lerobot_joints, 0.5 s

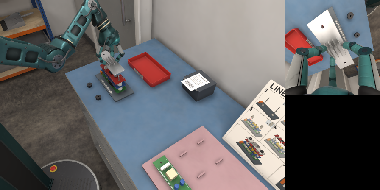R joints -61 40 76 -42 -107 -110, 389 404 169, 0 0 -100, -90 43 0, 45, tips 0 -26 150, 35 20 153, -22 13 150. Torso joints 782. Base. Camera 556 -391 790, -2 67 -74, 100 2 -1
{"j1.pos": -60.5, "j2.pos": 40.1, "j3.pos": 75.5, "j4.pos": -42.0, "j5.pos": -106.7, "j6.pos": -109.8, "grip.pos": 31, "thumb_x.pos": 0.0, "thumb_y.pos": -26.3, "thumb_z.pos": 150.2, "index_x.pos": 35.3, "index_y.pos": 20.4, "index_z.pos": 153.2, "middle_x.pos": -22.3, "middle_y.pos": 12.9, "middle_z.pos": 149.7, "t1.pos": 781.9, "forward.pos": 0.0, "left.pos": 0.0, "turn_left.pos": 0.0}

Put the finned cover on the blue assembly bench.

{"j1.pos": -60.0, "j2.pos": 39.6, "j3.pos": 78.5, "j4.pos": -42.1, "j5.pos": -107.6, "j6.pos": -112.9, "grip.pos": 21, "thumb_x.pos": 0.0, "thumb_y.pos": -20.3, "thumb_z.pos": 147.5, "index_x.pos": 13.7, "index_y.pos": 8.0, "index_z.pos": 145.2, "middle_x.pos": -12.7, "middle_y.pos": 7.4, "middle_z.pos": 145.3, "t1.pos": 781.9, "forward.pos": 0.0, "left.pos": 0.0, "turn_left.pos": 0.0}
